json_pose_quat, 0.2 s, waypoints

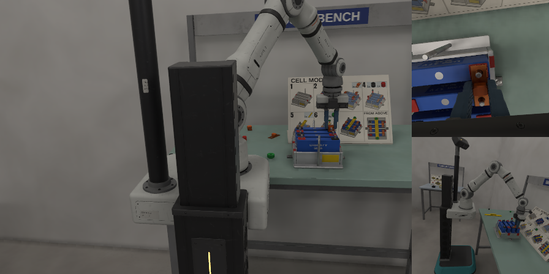R 501 -356 117, 0 -1 -100, -2 -100 1, 21. Base. Camera -898 -154 532, 93 20 -31, 19 -98 -6
{"arm": {"position": [0.501, -0.356, 0.117], "rotation": [0.004, 1.000, -0.012, 0.002], "gripper": 0.021}, "base": [0.000, 0.000, 0.000]}

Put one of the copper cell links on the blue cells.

{"arm": {"gripper": 0.030}, "base": [0.000, 0.000, -0.001]}
